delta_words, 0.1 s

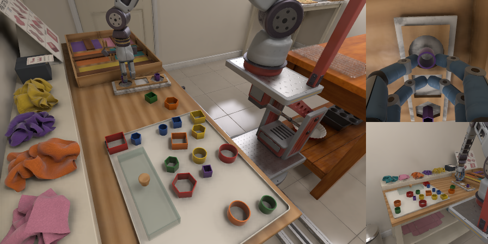R -235 460 820, 0 100 0, -37 0 93, 20, tips 18 -18 147, 18 18 146, -18 8 143, -18 -7 143. Base. Camera 1359, 3 67 75, 100 -4 0

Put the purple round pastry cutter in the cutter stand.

R right 1 down 6 near 1 tipnear 1 tipleft 1 close 14t500508497i500488496m500500500r500500500 B500500500
